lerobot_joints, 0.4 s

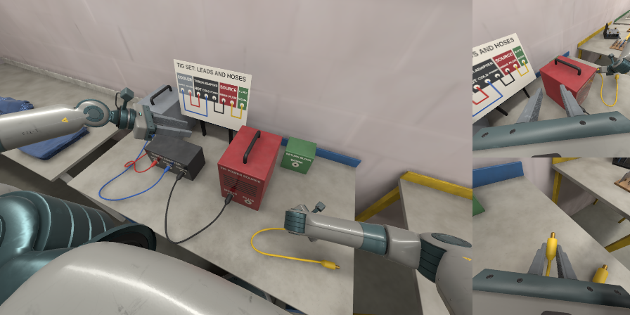R joints 53 22 -107 104 20 -104 -41, 522 -178 875, 48 -47 -74, -70 -71 0, 24. L joints 102 103 -114 129 -75 27 -30, 488 405 1227, 65 -54 -53, -64 -77 0, 46. Torso joints 929. Base. Head 25 50. Camera 124 34 1649, 58 27 -77, 42 -91 0
{"right_j1.pos": 53.4, "right_j2.pos": 22.1, "right_j3.pos": -107.1, "right_j4.pos": 103.5, "right_j5.pos": 19.9, "right_j6.pos": -104.5, "right_j7.pos": -40.6, "right_grip.pos": 19, "left_j1.pos": 102.3, "left_j2.pos": 103.4, "left_j3.pos": -114.0, "left_j4.pos": 128.6, "left_j5.pos": -74.6, "left_j6.pos": 27.5, "left_j7.pos": -29.9, "left_grip.pos": 36, "t1.pos": 928.6, "forward.pos": 0.0, "left.pos": 0.0, "turn_left.pos": 0.0, "pan.pos": 24.9, "tilt.pos": 50.0}

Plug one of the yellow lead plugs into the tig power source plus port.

{"right_j1.pos": 53.8, "right_j2.pos": 14.0, "right_j3.pos": -110.9, "right_j4.pos": 109.6, "right_j5.pos": 19.0, "right_j6.pos": -107.1, "right_j7.pos": -44.4, "right_grip.pos": 12, "left_j1.pos": 102.3, "left_j2.pos": 103.4, "left_j3.pos": -113.9, "left_j4.pos": 128.6, "left_j5.pos": -74.6, "left_j6.pos": 27.5, "left_j7.pos": -29.8, "left_grip.pos": 36, "t1.pos": 928.1, "forward.pos": 0.0, "left.pos": 0.0, "turn_left.pos": 0.0, "pan.pos": 24.8, "tilt.pos": 50.0}
